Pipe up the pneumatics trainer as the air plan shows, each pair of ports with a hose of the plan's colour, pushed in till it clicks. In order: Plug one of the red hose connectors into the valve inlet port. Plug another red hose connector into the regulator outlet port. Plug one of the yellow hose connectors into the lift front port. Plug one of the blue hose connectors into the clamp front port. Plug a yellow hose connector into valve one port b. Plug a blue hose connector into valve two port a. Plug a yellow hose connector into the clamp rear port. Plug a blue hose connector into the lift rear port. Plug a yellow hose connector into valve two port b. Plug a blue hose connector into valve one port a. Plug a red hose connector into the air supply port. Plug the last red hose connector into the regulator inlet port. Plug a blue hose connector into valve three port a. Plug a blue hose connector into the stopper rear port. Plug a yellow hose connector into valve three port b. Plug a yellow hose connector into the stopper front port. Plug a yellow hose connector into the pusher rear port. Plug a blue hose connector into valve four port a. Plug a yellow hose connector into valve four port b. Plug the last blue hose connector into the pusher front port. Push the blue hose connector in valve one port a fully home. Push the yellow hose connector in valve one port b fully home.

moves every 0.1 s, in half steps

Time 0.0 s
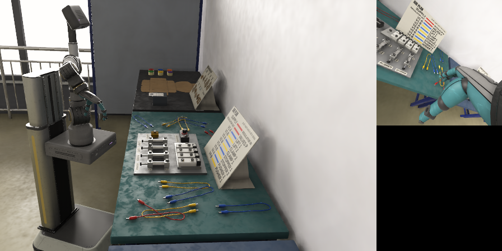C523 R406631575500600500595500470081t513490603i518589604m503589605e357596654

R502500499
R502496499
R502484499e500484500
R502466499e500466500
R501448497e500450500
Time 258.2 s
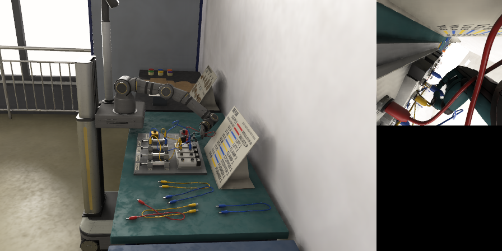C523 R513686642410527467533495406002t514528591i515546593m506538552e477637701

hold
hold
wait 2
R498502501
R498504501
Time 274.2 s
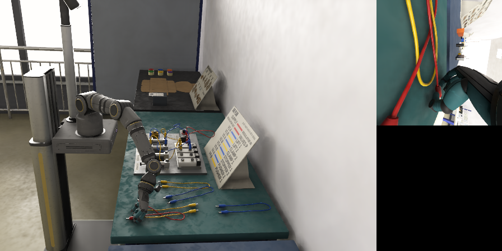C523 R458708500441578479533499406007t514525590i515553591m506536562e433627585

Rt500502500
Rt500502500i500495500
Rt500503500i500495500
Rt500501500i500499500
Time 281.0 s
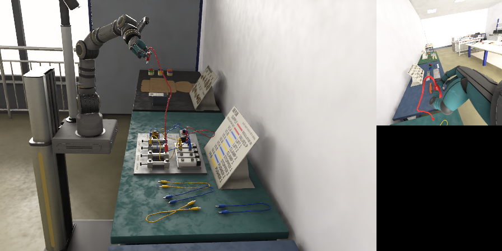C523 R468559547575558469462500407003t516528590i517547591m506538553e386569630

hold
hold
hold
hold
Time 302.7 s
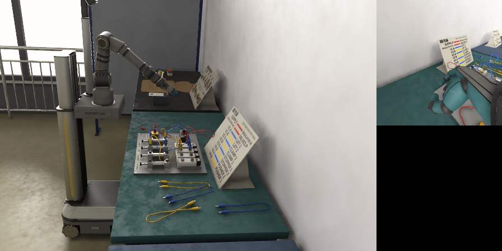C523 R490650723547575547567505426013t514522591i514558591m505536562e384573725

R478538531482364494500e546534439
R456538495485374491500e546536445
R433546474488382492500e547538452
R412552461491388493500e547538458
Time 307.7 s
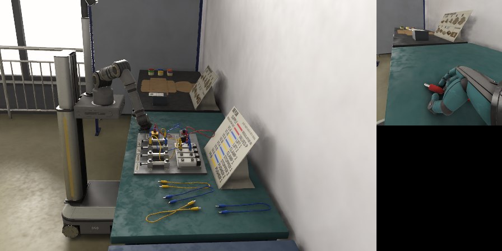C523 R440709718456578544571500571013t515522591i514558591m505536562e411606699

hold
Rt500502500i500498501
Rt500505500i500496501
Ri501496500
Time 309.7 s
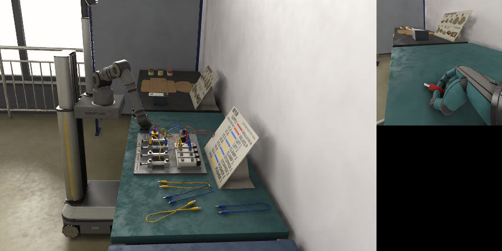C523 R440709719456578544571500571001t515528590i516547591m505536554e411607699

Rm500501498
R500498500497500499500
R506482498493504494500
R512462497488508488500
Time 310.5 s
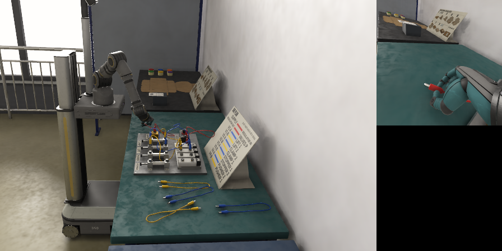C523 R445701717472590535579500562002t515528590i516547591m505537553e405595703

R541456485462528473500
R548458484461528475500
R553458482459528476500
R559460481459528476500
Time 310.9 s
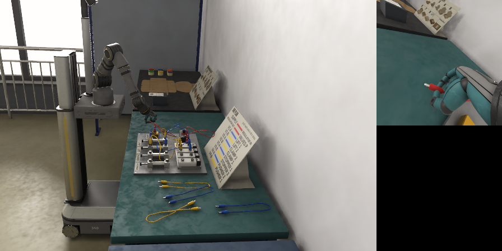C523 R453694714489598518587501549002t515528590i516547591m505537553e398585709

R563462480458528479500
R567464478458528479500e484470539
R570466477457528481500t500509496e488478533
R573466478455528482500t501511495i502490494e492486523
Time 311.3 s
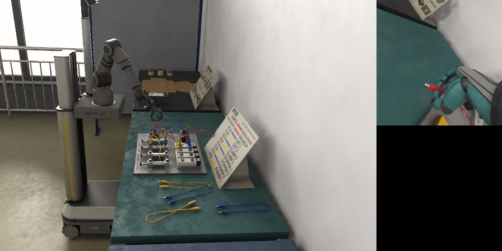C523 R463689710501600497594500535002t515528590i516547591m505537553e395580715

R569470477459526485500t501513494i502488493e504490524
R561476480461524490500t502514493i503487492
R554482484465522493500t502517490i503485489
R552484484467520494500t503519489i504483488
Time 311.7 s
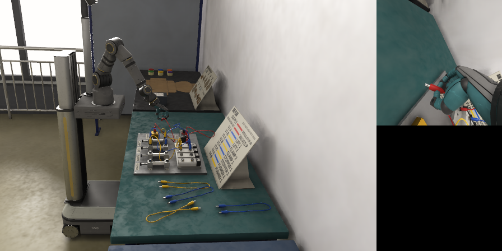C523 R473686706505597476597501523001t514528590i516546591m505537553e397579721

R552482484469518494500
R553480482469518494500
R560478479465520493500
R568478475460524493500
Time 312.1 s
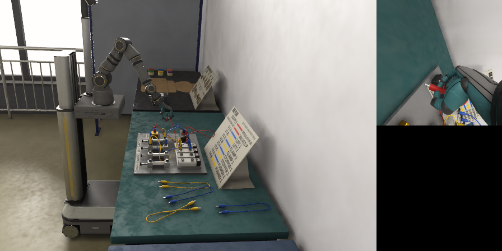C523 R480684703503592461599502513000t514529590i516546591m505537553e407580738

R576476474454526494500
R579476475449526493500e566598674
R580478479448526496500e558618662
R577480482448526496500
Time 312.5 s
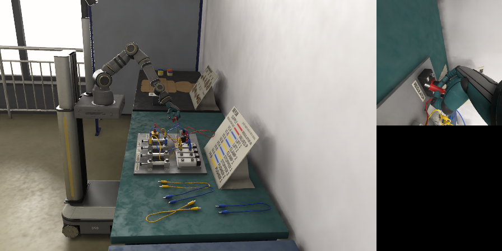C523 R491682699497580440600502498000t514529590i516546591m505537553e417591761

R575484483447526499500
R570492485448526500500
R564500486450526504500e539614536
R555506487450526506500e538600508
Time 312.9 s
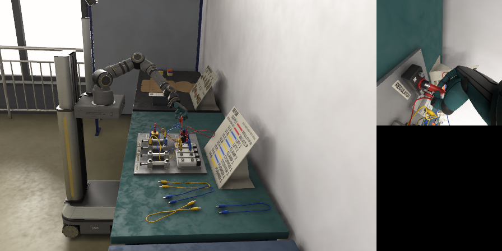C523 R500680696486562423599501483000t514529590i516546591m505537553e424610774

R547510489453526507500e538584486
R538514488457524507500e538574471
R531518491466520506500e531566470
R523524492474514505500t503515492i503487492m500501499e529556466
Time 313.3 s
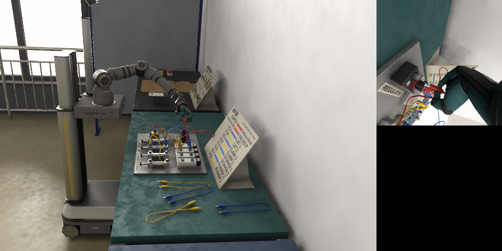C523 R506682694473544414596500470000t514529590i516546591m505537553e429622771

R515520494482510503500t502511495i502491495e518542475
R507512497490504502500t502508496i501493496e510524487
R503506497
hold
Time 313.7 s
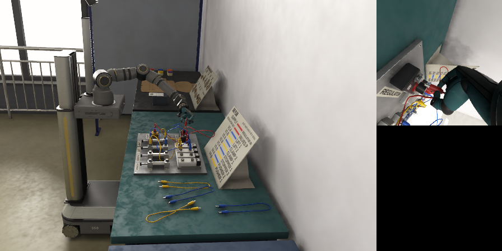C523 R507684693470538412595499468002t514528590i516547591m505538552e432627768

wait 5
R499498498
hold
hold
hold
R499504498501500493500
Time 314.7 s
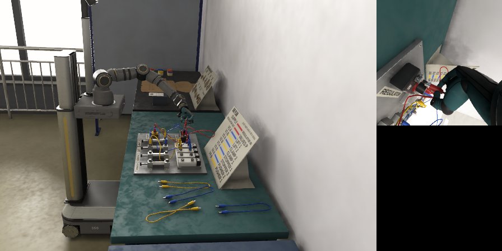C523 R507684693470538412595499468002t514528590i516546591m505538552e432627768

R497506497503500486500
R497508497503500481500e494502511
R497506497503500481500e497500508
R497506499503500486500
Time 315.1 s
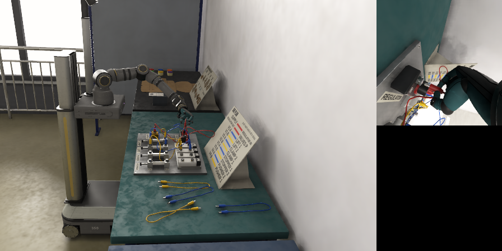C523 R507685693474542413594491468002t514528590i516546591m505538552e431628769

hold
hold
R499500498
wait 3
R499502498
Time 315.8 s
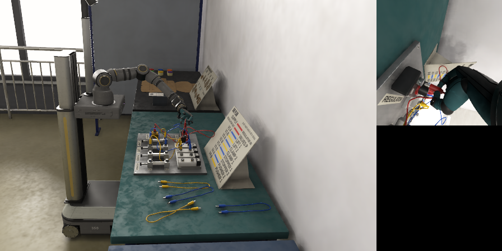C523 R507686693475543413594489468002t514528590i516546591m505538552e431628770

hold
R501504497
R502506499
R502506499
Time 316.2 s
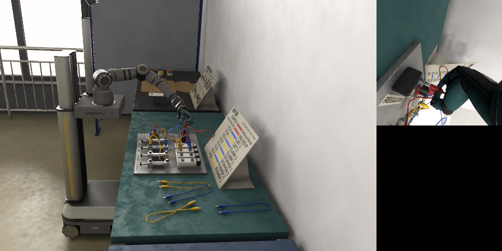C523 R507686693475543413594489468002t514528590i516546591m505538552e431628770

R499506498
R499506498
R499506498
hold
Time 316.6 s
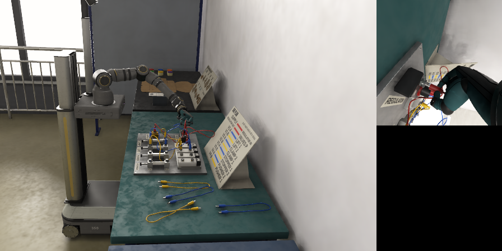C523 R507687693475543413594489468002t514528590i516546591m505538552e431629769

hold
hold
R500500500497500499500t502512494i502489494m500500501
R498502501493500499500t502514492i503487492
R498504501t503516491i503485490
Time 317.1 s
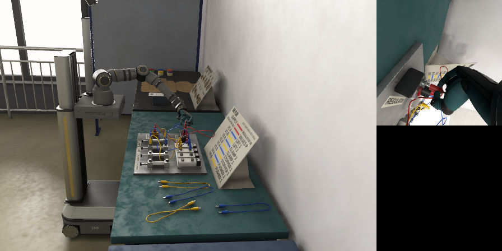C523 R507687693475541412594488468001t514528590i516546591m505538553e431629770

R498510501t503518490i503484489
R500512500t504520488i504483487
R500516500
R500518500
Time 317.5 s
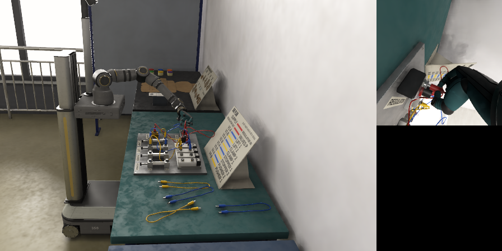C523 R507689693475540412594487468001t513529589i516546591m505538553e431631770

R500518500
hold
R499514498
hold
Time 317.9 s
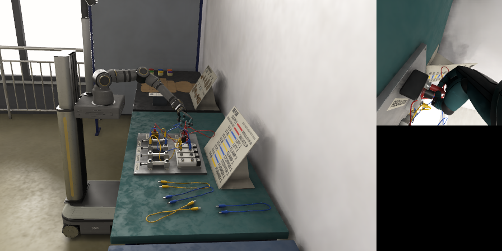C523 R507690693475540412594487468000t512529589i516546591m505538553e431632770

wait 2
R500502500
R500498500
R499494498
R499492498
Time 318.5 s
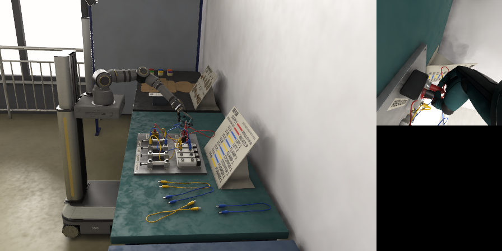C523 R507690693475540412594488468000t513529590i516546591m505538553e431632770

hold
Rt503515491i503486491m500500499
Rt502511494i502489494
Rt503514493i503487493
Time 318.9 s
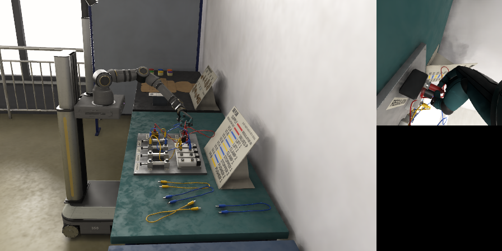C523 R507689693475540412594488468001t514529590i516546591m505538552e431631770

Rt503516491i503486491
Rt503518489i503484489
Rt503520487i504483487
R500496500
R499498498
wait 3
Rt502517490i503485490
R500498500t501508496i501493496
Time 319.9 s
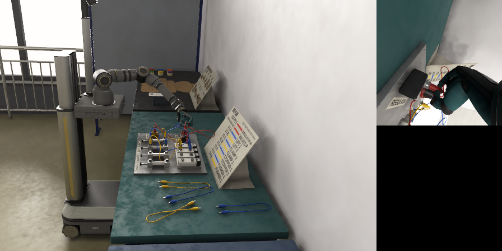C523 R507689693475540412594488468002t514528590i516546591m505538552e431631770

Rt500499500i500499500
R500496500t500499500i500501500
Rt500499500i500502500
Rt500498499i500502499
Rt500496500i500505499
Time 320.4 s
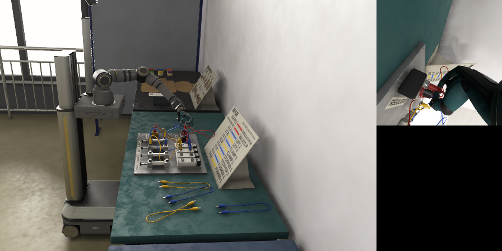C523 R507689693475540412594488468006t515525590i515549591m505538552e431631770

Rt499492500i499510500m500499504
Rt500495500i499508500m500498506
Rt500499500i499505501m500500506
Rm500500505
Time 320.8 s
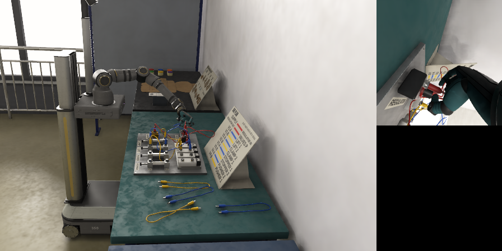C523 R507689693475540412594488468014t514520590i514557591m505537558e431631770

Rm500500505
hold
hold
R505482517
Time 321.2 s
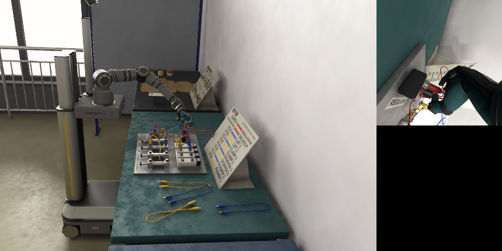C523 R507689693475540412594488468013t514521590i514557592m505537562e431631770

R510460535
R513424547502502499500
R512396543504506498500e484430509
R501376517510512498500e484412494
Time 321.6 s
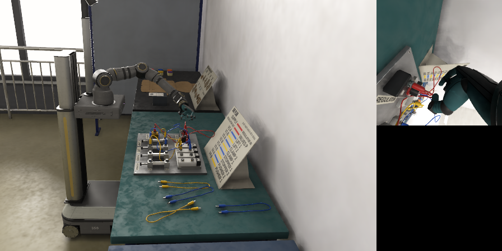C523 R509678700474541413593488467013t514521590i514558592m505537562e430625771

R487366486514518498500
R470370450519522498500
R457378425521524498500
R447392407520524496500
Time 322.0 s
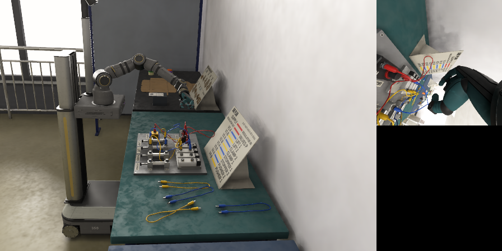C523 R504659693466550420589490456013t514521590i514558592m505537562e427609766

R440406395520524496500e475412426
R434418387519524494500e473422420
R431428379519522494500e472430419
R428438376517522495500e470440415
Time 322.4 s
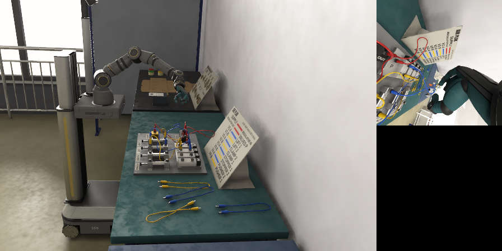C523 R494646676458559431583493444013t514521590i514558592m505537562e423597755

R427446375517520495500e471450417
R427454375517522493500e469460413
R428460376518522492500e469470413
R434468385518520490500e473480416
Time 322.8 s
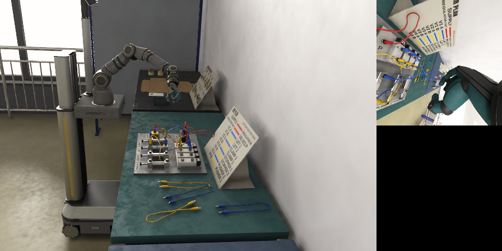C523 R483640658453566442576496435013t514521590i514558592m505537562e419590742

R438476396516520491500e475486421
R446486408516520491500e479494424
R452492418517522488500e482502427
R464500437517520488500e486508436
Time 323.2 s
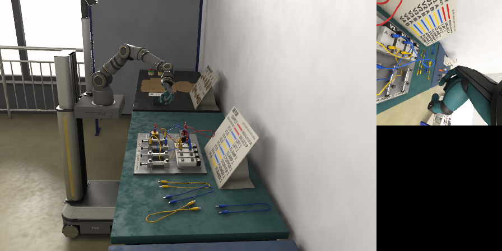C523 R474638644451573453568498426013t514521590i514558592m505537562e416588730

R475504456515518489500e492510451
R487504475509512492500
hold
R498502496
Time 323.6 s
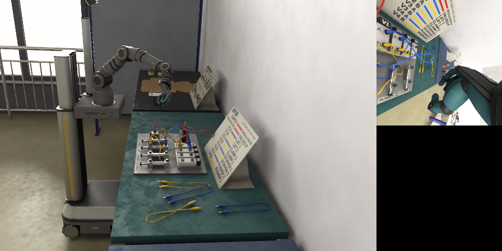C523 R472638640451578460563500422013t514521590i514558592m505537562e415589724

hold
hold
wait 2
B500499500
B498492500
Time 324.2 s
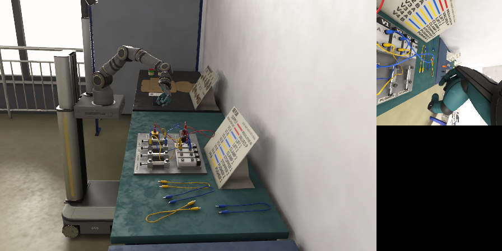C523 R472638639451578460563500422013t514521590i514558592m505537562e414589723

B495478500
B492463500
B490451500
B488443499
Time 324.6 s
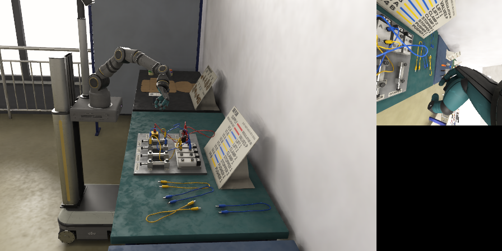C523 R470638623451578460563500422013t514521590i514558592m505537562e413590710

B488441499
B488444500
B490452500
B493465500
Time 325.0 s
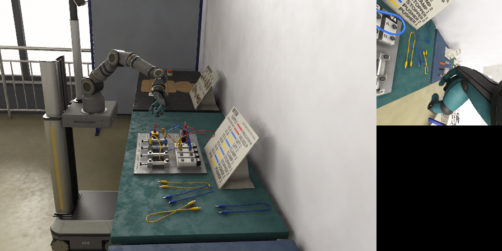C523 R466639601451578461562500422013t514521590i514558592m505537562e409589687

B496481500
B501491500
B510489500
B520479500
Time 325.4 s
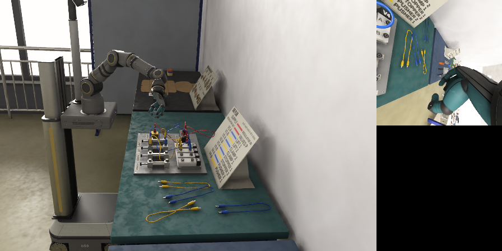C523 R468638597451578460563499422013t514521590i514558592m505537562e410589681

B529469500
B536461500
B542455501
B544453501
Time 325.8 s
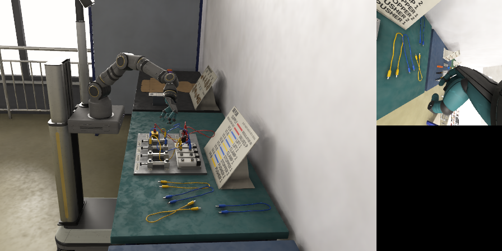C523 R485638581451578460563499422013t514521590i514558592m505537562e425589667

B544453501
B540457501
B535462501
B527471500
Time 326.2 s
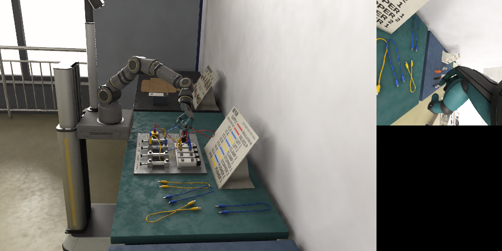C523 R502639565451578460563500422013t514521590i514558592m505537562e442589651

B517481500
hold
R493494505500500500500
R495496504
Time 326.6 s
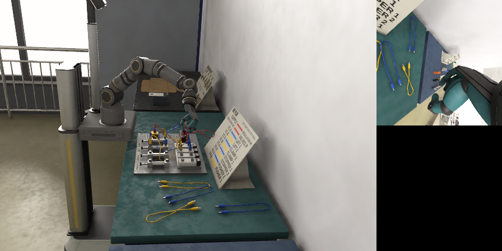C523 R504638563451578460563500422013t514521590i514558592m505537562e447589646

hold
hold
hold
hold
R495522487503506497500
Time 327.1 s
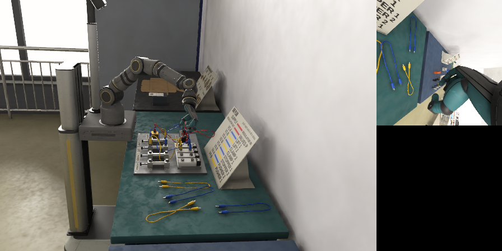C523 R505638563451578460563500422013t514521590i514558592m505537562e447590646

R486550471504510494500e502516473
R478584453505512491500e508526462
R470606441505512491500
R468622435506512493500
